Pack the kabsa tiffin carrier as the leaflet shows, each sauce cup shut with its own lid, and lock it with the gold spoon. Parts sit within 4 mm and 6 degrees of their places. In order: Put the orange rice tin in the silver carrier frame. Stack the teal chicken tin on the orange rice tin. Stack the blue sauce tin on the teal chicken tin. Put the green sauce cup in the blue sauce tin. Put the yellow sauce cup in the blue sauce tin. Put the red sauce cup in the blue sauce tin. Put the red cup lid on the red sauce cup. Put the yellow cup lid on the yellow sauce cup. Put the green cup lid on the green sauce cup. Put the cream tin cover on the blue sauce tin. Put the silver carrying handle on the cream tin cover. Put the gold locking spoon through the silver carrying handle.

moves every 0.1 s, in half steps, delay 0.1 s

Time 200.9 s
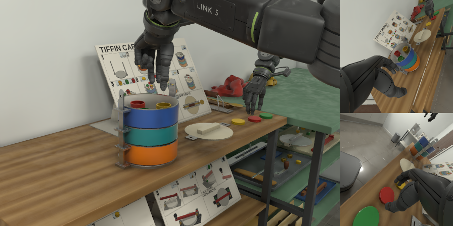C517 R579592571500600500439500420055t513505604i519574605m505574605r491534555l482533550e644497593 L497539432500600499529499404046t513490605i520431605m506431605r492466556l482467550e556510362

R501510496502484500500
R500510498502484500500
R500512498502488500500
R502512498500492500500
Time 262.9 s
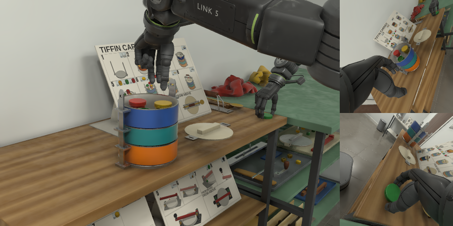C517 R592599582498600499420498440051t512505604i520568605m506569605r492534555l483533550e656499590 L497539432500600499529499404046t513490605i520431605m506431605r492466556l482467550e556510362

Rt500504500i500494500m500495500
Rt500504500i500494500m500495500
Rt500505500i500495500m500495500
Rt500501500i500500499m500494500
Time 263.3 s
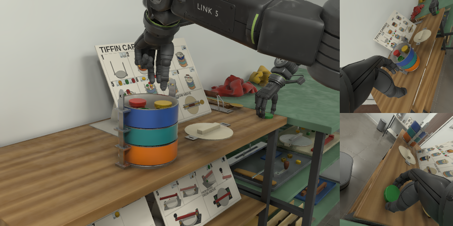C517 R592599582499600499420498440043t512506605i520562606m505563605r492534555l483533550e656499590 L497539432500600500529500404046t513490605i520431605m506431605r492466556l482467550e556510362

R502502498t501506500i500497499m500498499
Rt501515499i499493499m500495498r500500498l500500498
Rt502524497i499489498m499492497
Rt502525497r500500497
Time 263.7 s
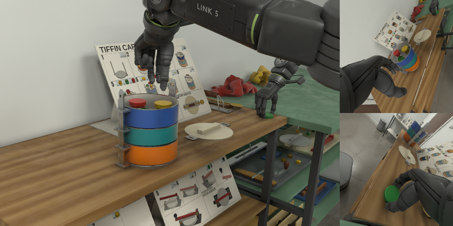C517 R592599582498600499420498440041t512506604i520559605m506561605r492534554l482533549e656499590 L497539432500600500529500404046t513490605i520431605m506431605r492466556l482467550e556510362

Ri499489497m500491497l501500498
Rr500500498
Rr500500498l501500498
R502500498r500500498l500500498
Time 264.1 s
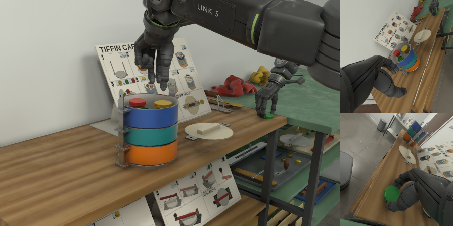C517 R592599582499600499420498440040t512506604i520558605m506560605r492534552l483533547e656499590 L497539432500600500529500404046t513490605i520431605m506431605r492466556l482467550e556510362

hold
Rr500500498l500500498
hold
hold
Rr500501499l500501499
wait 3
R500496498r500501499l500501499
R500490498
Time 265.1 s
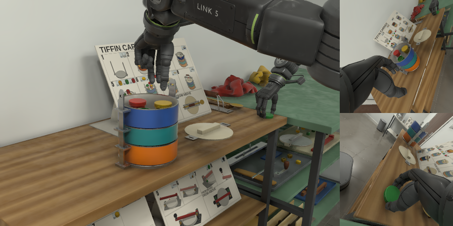C517 R592599582499600499420498440040t512507604i520558605m506560605r492534548l482534544e656499590 L497539432500600500529500404046t513490605i520431605m506431605r492466556l482467550e556510362

R500484498t503525496
R502480498t502522497i499491498m499493498r499501499l500501500
R502480498t502518498i499492498m499494499
R502480498
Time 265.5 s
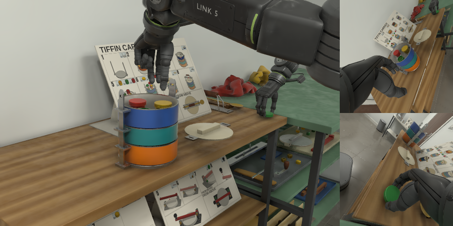C517 R592597582498600499420498440040t513507604i520559605m506560605r492535547l482535543e657498590 L497539432500600499529499404046t513490605i520431605m506431605r492466556l482467550e556510362

R502480498
R502482498
R504488499
hold
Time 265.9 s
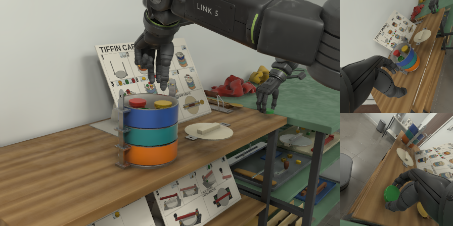C517 R592594582498600499420498440040t513507604i520559605m505561606r491536547l482535543e659497589 L497539432500600499529499404046t513490605i520431605m506431605r492466556l482467550e556510362

hold
hold
R500494500
R498488502
R496478501
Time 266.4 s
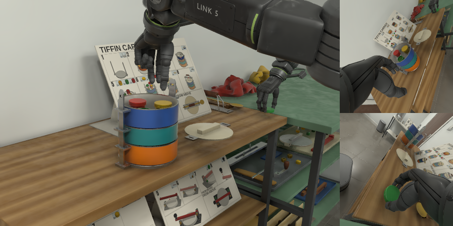C517 R592593582498600499420498440040t513507604i520559605m505561606r491536547l482535543e660497589 L497539432500600499529499404046t513490605i520431605m506431605r492466556l482467550e556510362

R496470501
R494462503
R490456503
R479452493
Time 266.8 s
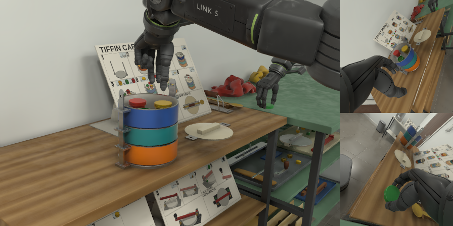C517 R591589582498600499420498440040t513507604i520559605m505561606r491536547l482535543e662496588 L497539432500600499529499404046t513490605i520431605m506431605r492466556l482467550e556510362

R466452481500502500500
R448450466500504500500t500517498
R435450457500506500500
R429454448500508500500
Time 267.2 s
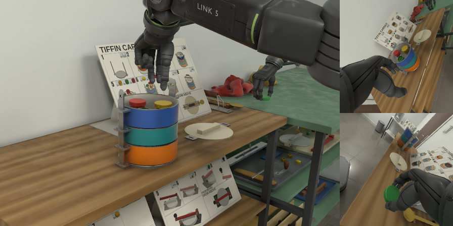C517 R586581580498600499419498441040t513507604i520559605m505561606r491536547l482535543e662493588 L497539432500600499529499404046t513490605i520431605m506431605r492466556l482467550e556510362

R427458443500508500500
R427464443500508500500
R425464445500508500500
R423464447500508500500
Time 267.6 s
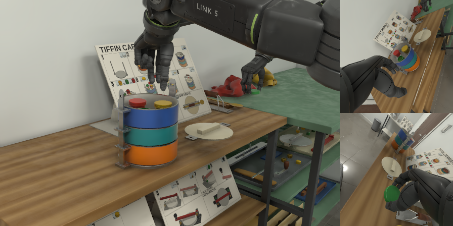C517 R573574572499600499417499444040t512507604i520559605m505561606r491536547l482535543e656493591 L497539432500600499529499404046t513490605i520431605m506431605r492466556l482467550e556510362

R422464449500508500500
R425464447500508500500
R427464445500508500500
R429464444502508500500
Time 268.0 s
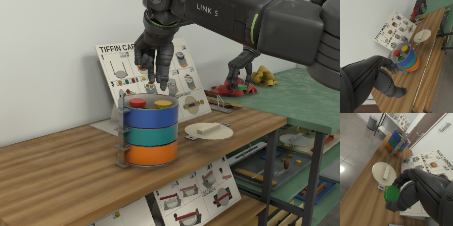C517 R560568563500600499415500448040t512507604i520559605m505561606r491536547l482535543e646496593 L497539432500600499529499404046t513490605i520431605m506431605r492466556l482467550e556510362

R431464442502508500500
R431466442500508500500
R431466444500508500500e419512499
R434466440500510500500
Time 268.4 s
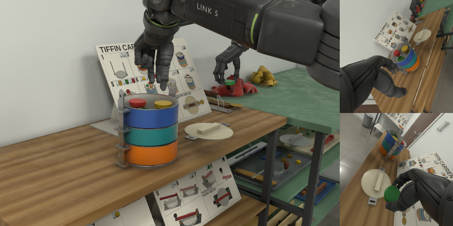C517 R548563554500600500412500452040t512507604i520559605m505561606r491536547l482535543e634500594 L497539432500600499529499404046t513490605i520431605m506431605r492466556l482467550e556510362

R436464436500512502500
R437464434500514502500t502518498i498490498m501492497
R437466433500516502500i498491498e410504481
R439466433500516500500t502517498m500493498
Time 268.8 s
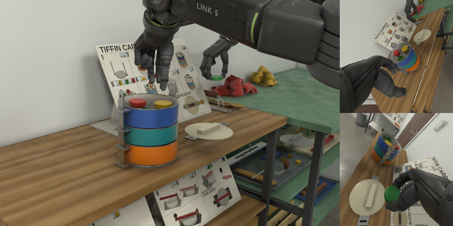C517 R536557544501600500409500458040t512507604i520559605m505561606r491536547l482535543e620502593 L497539432500600499529499404046t513490605i520431605m506431605r492466556l482467550e556510362

R441466431502516500500
R445464432502516502500
R445464430500516502500
R443464431500516502500
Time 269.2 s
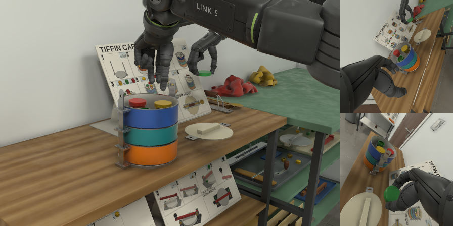C517 R525551532501600500406501467040t512507604i520559605m505561605r491536547l482535543e605502589 L497539432500600499529499404046t513490605i520431605m506431605r492466556l482467550e556510362

R441468431500516502500
R442472427500516502500e413492447
R446478424500516502500t501519498i499490498m500492498
R448482422500520500500t501522497i499488497m500491497
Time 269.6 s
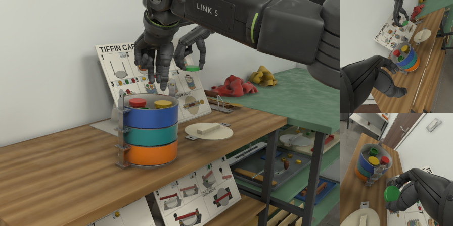C517 R515546521501600500403500476040t512507604i520559605m505561605r491536547l482535543e590502582 L497539432500600499529499404046t513490605i520431605m506431605r492466556l482467550e556510362

R452486423500526500500t502524497m500490497
R451492420500530500500e420494420
R451498420500534502500i498487497e423476414
R451502416500534502500e425464405
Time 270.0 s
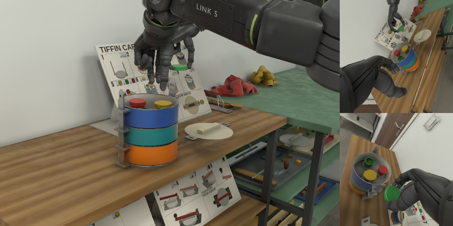C517 R506544508501600500401501489039t512508605i520559605m505561605r491536547l482535543e576501570 L497539432500600500529500404046t513490605i520431605m506431605r492466556l482467550e556510362

R453504415502534502500e432452397 Le497500504
R454504413502534502500e437448388
R455508415502534502500e444454381 Le498498502
R455514421501532504500
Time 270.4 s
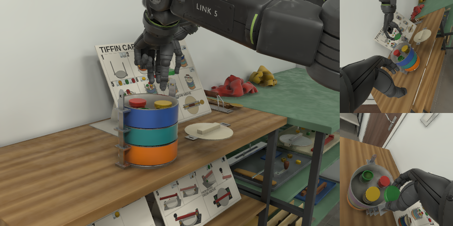C517 R497545493501600500400501509039t512508605i520559606m505561605r491536547l482535543e564494554 L497539432500600500529500404046t513490605i520431605m506431605r492466556l482467550e556510362

R458522425501528504500e462490384
R463534434503524505500e471502389
R469544445503518505500
R480550459503514505500
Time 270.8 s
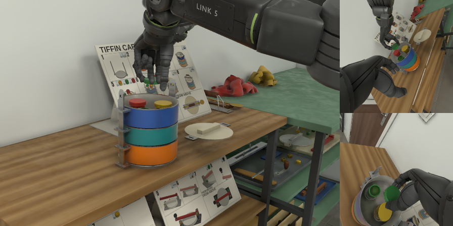C517 R489548480500600501403500526039t512508605i520559606m505561605r491536547l482535543e557490534 L497539432500600500529500404046t513490605i520431605m506431605r492466556l482467550e556510362

R488554472
R494548485e496544469 Le497500504
R499542496500502502500
R502530502t501520498i498489497m500491498e501538494
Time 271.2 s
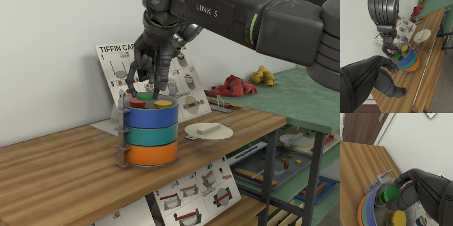C517 R486556474499600503405498532039t512508605i520559606m505561605r491536547l482535543e555495524 L497539432500600500529500404046t513490605i520431605m506431605r492466556l482467550e556510362

R504520503t501517498i498490497m500493498
R504510503
Ri499491498
R504500503
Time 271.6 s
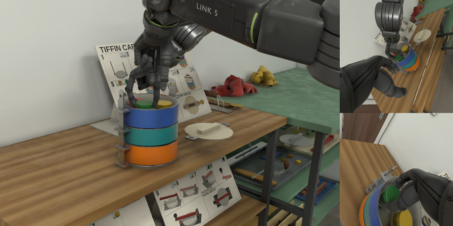C517 R486561474498600503405498533040t512507605i519559605m506561606r491536547l482535543e555500524 L497539432500600500529500404046t513490605i520431605m506431605r492466556l482467550e557510362

hold
hold
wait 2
R503498505
hold
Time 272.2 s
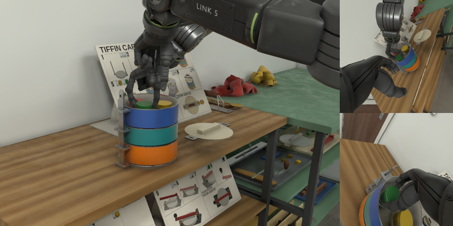C517 R486561474498600503405497533040t512507605i520559606m506561606r491536547l482535543e555500524 L497539432500600500529500404046t513490605i520431605m506431605r492466556l482467550e557510362

hold
hold
R504498503t501521497i499489497m500492497
R504500503t502530494i498484495m500487496
R504500503498500500500t503532493m499486495
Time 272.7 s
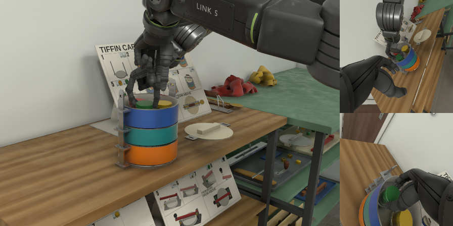C517 R486561474498600503405497533040t512507605i520559606m506561606r491536547l482535543e556500524 L497539432500600500529500404046t513490605i520431605m506431605r492466556l482467550e557510362

R502502502t503533492i498482494m499485495
R500502502496500501500
R500504502496500501500
hold
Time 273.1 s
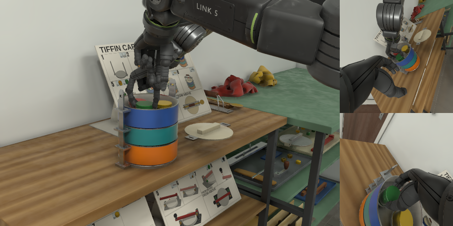C517 R486562474498600502405498533039t512508605i520559605m505561605r491536547l482535543e556501525 L497539432500600500529500404046t513490605i520431605m506431605r492466556l482467550e557510362

R502504502
R502502500498500500500
hold
R502498500
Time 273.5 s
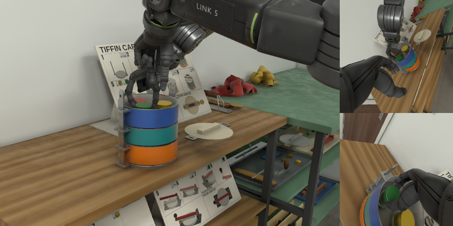C517 R486563474498600500406498533039t512508604i520559605m505561605r491536547l482535543e556501525 L497539432500600500529500404046t513490605i520431605m506431605r492466556l482467550e557510362

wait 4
R502500502
hold
R502500500
hold
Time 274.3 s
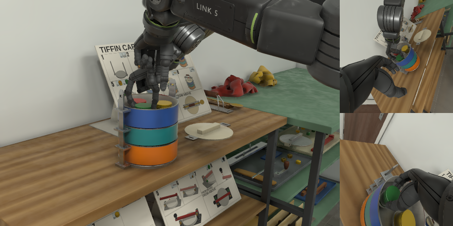C517 R485563474498600500406498533039t512508604i520559605m505561605r491536547l482535543e556502525 L497539432500600500529500404046t513490605i520431605m506431605r492466556l482467550e557510362

hold
hold
R504500503
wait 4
R504500501
R504500499
R502502498
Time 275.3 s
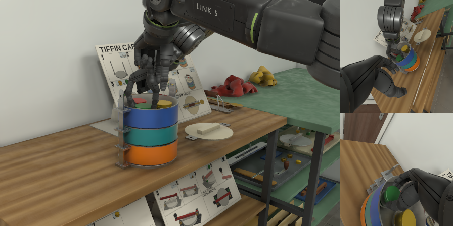C517 R485563474498600500406498533039t512508604i520559605m505561605r491536547l482535543e556502525 L497539432500600500529500404046t513490605i520431605m506431605r492466556l482467550e557510362

R502502500
hold
R502502502
R502502502
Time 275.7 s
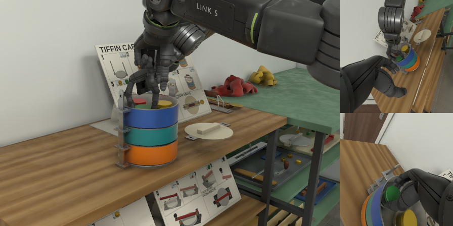C517 R485564474498600500406498533039t512508604i520559605m505561605r491536547l482535543e556502524 L497539432500600500529500404046t513490605i520431605m506431605r492466556l482467550e557510362

R504502503
R504504501
hold
R502504500
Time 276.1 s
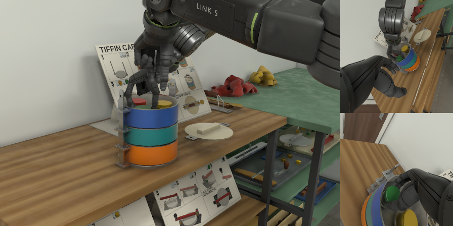C517 R485564474498600500406498533039t512508604i520559605m505561605r491536547l482535543e556503524 L497539432500600500529500404046t513490605i520431605m506431605r492466556l482467550e557510362

R502506500t504536490i497480493m500483494
R502506500t505540488i497478492m500481493
Rt506544485i497477491m499480492
hold
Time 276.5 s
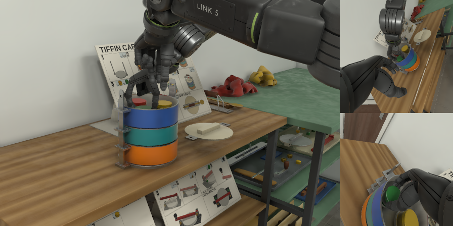C517 R485565474498600500406498533038t512508604i519558605m506560605r491536547l482535543e556503524 L497539432500600500529500404046t513490605i520431605m506431605r492466556l482467550e557510362

hold
hold
hold
R504506503
hold
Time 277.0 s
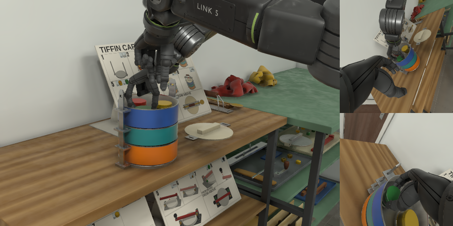C517 R485565474498600500405498532038t512509604i518559605m505560605r491536547l482535543e556503524 L497539432500600500529500404046t513490605i520431605m506431605r492466556l482467550e556510362

R504508501
R504510501
R502512500
Rt504543485
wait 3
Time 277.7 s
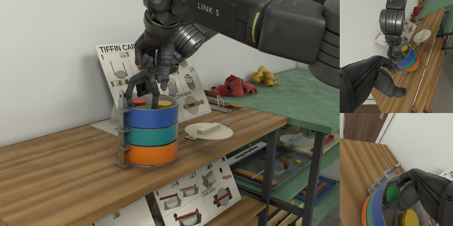C517 R485565473498600500405498533038t512508604i518558605m505560605r491536547l482535543e556503523 L497539432500600500529500404046t513490605i520431605m506431605r492466556l482467550e556510362

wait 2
R504508503
R502506502
R502502502
R502498502
R502496502
R502492500
R504490501
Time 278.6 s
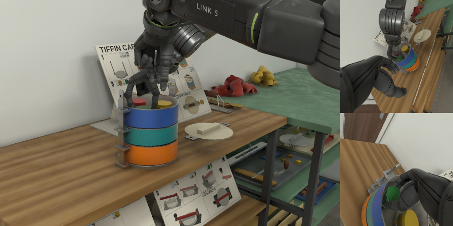C517 R485565473498600500405498533038t512508604i518558605m505560605r491536547l482535543e556503524 L497539432500600500529500404046t513490605i520431605m506431605r492466556l482467550e556510362

Rt504541488i499479493m500482494
R506492503t502532493i500483495m500486496
hold
hold
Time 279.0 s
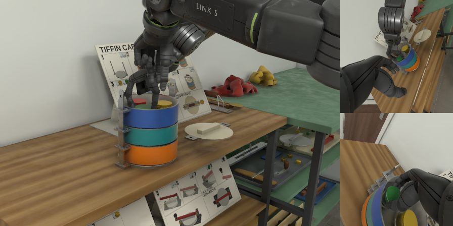C517 R485564473498600500406498533038t512508604i518559605m505560606r491536547l482535543e556503524 L497539432500600500529500404046t513490605i520431605m506431605r492466556l482467550e557510362

Rm500485495
hold
hold
R504500503t504533493
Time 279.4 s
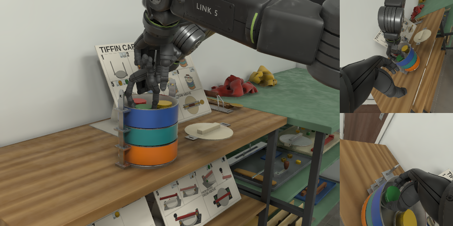C517 R485564474498600500406498533039t510508604i520558605m505561606r491536547l482535543e556502524 L497539432500600500529500404046t513490605i520431605m506431605r492466556l482467550e557510362

hold
R502502502
R502502502
R502504502t505533492
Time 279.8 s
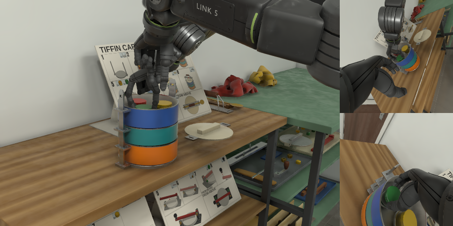C517 R485564474498600500406498533039t510508604i520558605m505561606r491536547l482535543e556503524 L497539432500600500529500404046t513490605i520431605m506431605r492466556l482467550e557510362

R504504503
R506504503
R506504503
hold
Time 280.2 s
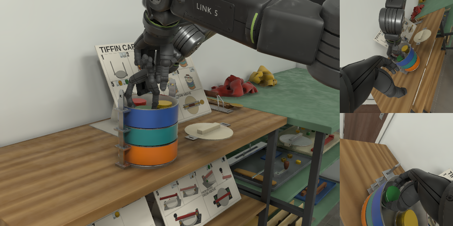C517 R485565474498600500406498533039t511508604i520558605m505561606r491536547l482535543e556503524 L497539432500600500529500404046t513490605i520431605m506431605r492466556l482467550e557510362

hold
Rt505537490i497481493m500483493
Rt504530494i498484495m500486495
Rt501510499i499495499m500495499
Rt499500500i500501500m499501500
Rt499499500i500502500m499502500
Rt500499500i500502500m500502500
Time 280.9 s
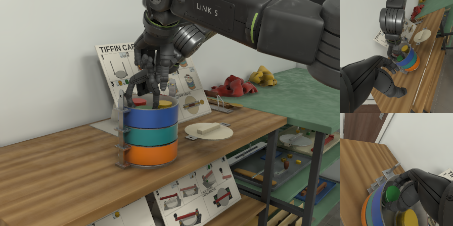C517 R486565474498600500405498533042t512506604i520560605m505562606r491536547l482535543e556503525 L497539432500600500529500404046t513490605i520431605m506431605r492466556l482467550e556510362

Rt500498500i500502500m500502500
Rt500496500i500507500m500507500r500499501l500499501
Rt501493500i500513500m500512500r500498503l500500502
Rt501497500r500499505l500499503
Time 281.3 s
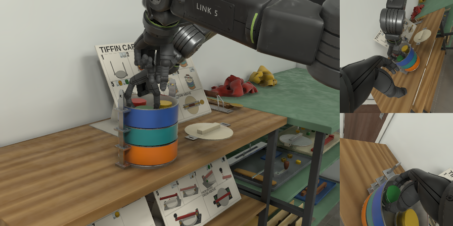C517 R486565474498600500406498533050t512503604i520565606m505567606r491535548l481535543e556503524 L497539432500600500529500404046t513490605i520431605m506431605r492466556l482467550e557510362

Rt501502500m500505499l501498505
Rr500500502
Rr500500502l500500502
Rl500500501
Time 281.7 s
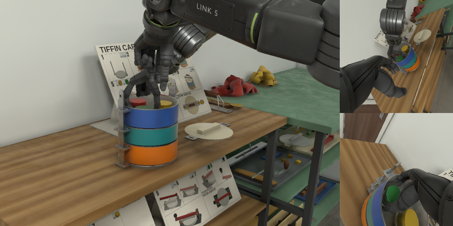C517 R486565474498600500406498533059t513503604i520574605m505574605r491534552l482533548e556503524 L497539432500600500529500404046t513490605i520431605m506431605r492466556l482467550e557510362

Rt500501500r500500502l500500502
hold
Rr500500502
R504498503
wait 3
R504494503
R502488502
R502480502 L502500500500498500500
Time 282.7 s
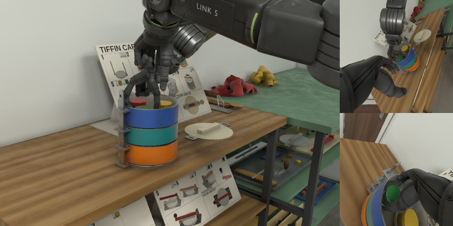C517 R486565474498600500406498533057t513504604i520574605m505574605r491534555l482533550e556503525 L497539432500600500529500404046t513490605i520431605m506431605r492466556l482467550e557510362

R502470502 L502502500502496500500
R503458505 L500502500502496502500
R505446507 L500502500502496502500
R512440514e499460518 L498504500504494503500
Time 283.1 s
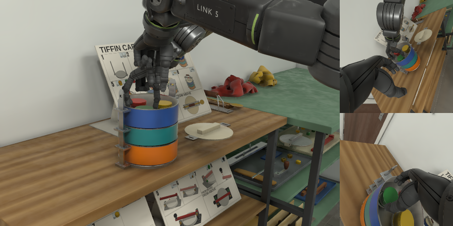C517 R486561474498600500406498533057t513504604i520574605m505574605r491534555l482533550e556501526 L497539432500600500531500405046t513490605i520431605m506431605r492466556l482467550e557510361

R517436525500502498500e503442525 L498506500504492503500e502504498
R525438540501504496500e506424531 L496508499504492503500
R529444551501508496500e511418536 L496508499504492503500
R537456566501508496500e517424549 L496506499504492503500
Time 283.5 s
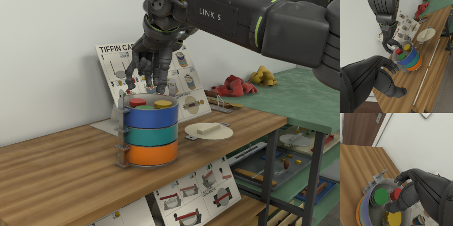C517 R488551477498600500406499533057t513504604i520574605m505574605r491534555l482533550e556492530 L496540431499600502534503406046t513490605i520431605m506431605r492466556l482467550e558510361

R542470577500508498500 L496506499506490503500
R545484583500508498500e527458568 L498506500506490503500
R543492585500508498500e530458563 L498506500506490503500
R542494587500508498500 L496506499504492503500
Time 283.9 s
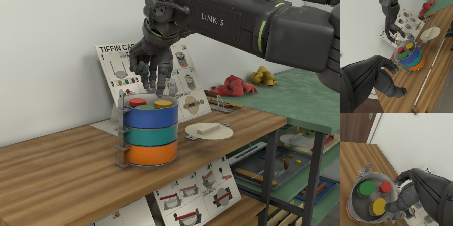C517 R494545489499600500407499538057t513504604i520574605m505574605r491534555l482533550e560481540 L495542431497600505539506408046t513490605i520431605m506431605r492466556l482467550e559511360

R542494587500508498500 L496506499504492503500
R545500585500508498500e535484568 L498508498504492503500
R547506583500508498500 L498508498504490503500
R547512579500510498500 L498510498504490503500
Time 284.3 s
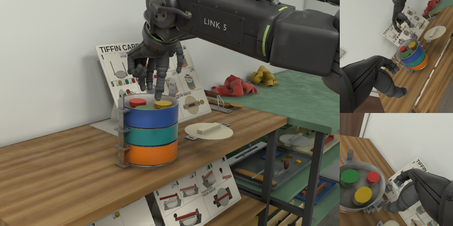C517 R500544501499600500409499541057t513504604i520574605m505574605r491534555l482533550e566476552 L494543431496600507543508410046t513490605i520431605m506431605r492466556l482467550e560512359

R548518575500510500500 L496510497504490503500
R550526576500512500500 L496508499505490505500
R550534574500510498500e537512552 L496508499506492503500
R552540572500512498500 L496506497506492503500
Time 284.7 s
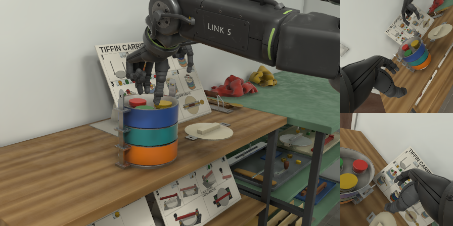C517 R508547516499600500412500547057t513504604i520574605m505574605r491534555l482533550e572477563 L493545430494599510549511413046t513490605i520431605m506431605r492466556l482467550e562512358

R553542568500512498500 L496506497504492503500
R556544564500512500500 L496506497504490503500
R556544562500512500500 L496508497504490503500
R556550560500512500500e537522540 L498508498504490503500
